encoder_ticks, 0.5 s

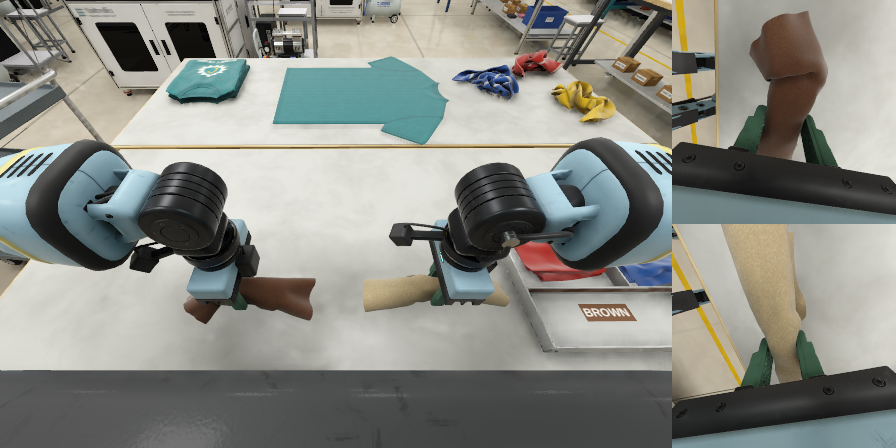R joints 110 46 -96 133 -96 85 -3, 346 -168 945, 0 0 -100, 100 0 0, 28. L joints 106 44 -92 132 84 -88 -2, 346 157 945, 0 0 -100, 100 0 0, 42. Torso joints 453. Base. Head 0 52. Camera 161 0 1361, 62 0 -79, 0 -100 0
3296,2576,953,3562,959,3019,2016,28,3256,2553,997,3553,3000,1048,2027,42,453,0,0,2048,2048,2640

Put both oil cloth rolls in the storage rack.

3297,2574,954,3563,961,3021,2018,18,3257,2555,998,3554,3002,1047,2026,32,453,-2,-23,2049,2047,2639
